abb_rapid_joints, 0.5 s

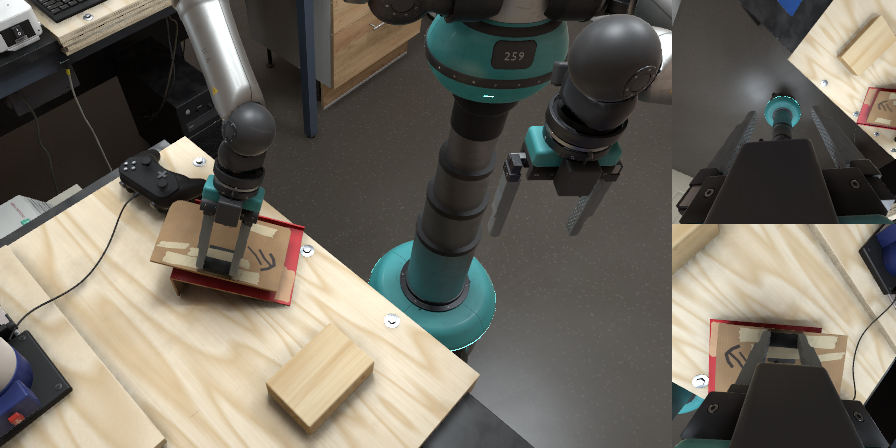R joints -4 109 -24 119 64 -51 47, 342 -459 74, 31 -29 -90, -12 -96 27, 39. L joints 98 3 -69 70 91 -113 69, 424 -51 270, 0 0 -100, 0 -100 0, 80. Torso joints 354. Camera 808 -286 782, -60 1 -80, 1 100 0
T_ROB_R: MoveAbsJ [-3.9,109.3,-23.7,118.9,64.4,-50.7,46.9], vmax, fine, tool0;
T_ROB_R: g_MoveTo 39.0;
T_ROB_L: MoveAbsJ [98.1,3.2,-68.7,70.3,90.5,-113.1,68.8], vmax, fine, tool0;
T_ROB_L: g_MoveTo 80.0;
Set_torso [354.1];

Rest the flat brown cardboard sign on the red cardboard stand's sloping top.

T_ROB_R: MoveAbsJ [-4.4,108.3,-24.0,119.1,61.8,-50.6,48.0], vmax, fine, tool0;
T_ROB_R: g_MoveTo 29.4;
